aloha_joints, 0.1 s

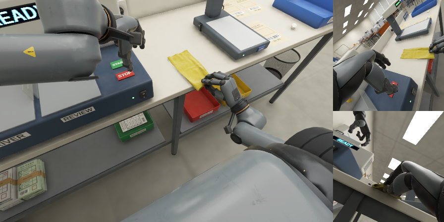R joints -42 49 -5 118 38 45 5, 432 -372 820, 93 26 -26, 28 0 96, 0, tips 15 36 125, 24 50 125, 6 50 125, -13 48 121. L joints 105 49 -86 124 59 -53 75, 485 -132 991, 13 -12 -98, -75 64 -17, 64, tips 17 -7 123, 27 -87 125, 6 -87 125, -13 -40 67. Torso joints 530. Head -28 56. Camera 113 -34 1273, 49 -26 -83, -47 -88 0
[1.827, 0.857, -1.510, 2.170, 1.026, -0.917, 1.310, 0.66, 0.017, -0.007, 0.123, 0.027, -0.087, 0.125, 0.006, -0.087, 0.125, -0.013, -0.040, 0.067, -0.728, 0.862, -0.086, 2.053, 0.671, 0.790, 0.086, 0.00, 0.015, 0.036, 0.125, 0.024, 0.050, 0.125, 0.006, 0.050, 0.125, -0.013, 0.048, 0.121, 0.530, -0.489, 0.976]

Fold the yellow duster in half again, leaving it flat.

[1.827, 0.858, -1.509, 2.172, 1.026, -0.917, 1.310, 0.66, 0.017, -0.006, 0.124, 0.028, -0.087, 0.125, 0.006, -0.087, 0.125, -0.013, -0.041, 0.066, -0.794, 0.876, 0.016, 2.173, 0.735, 0.576, 0.101, 0.00, 0.018, 0.052, 0.120, 0.023, 0.041, 0.122, 0.006, 0.045, 0.123, -0.013, 0.048, 0.121, 0.530, -0.487, 0.975]
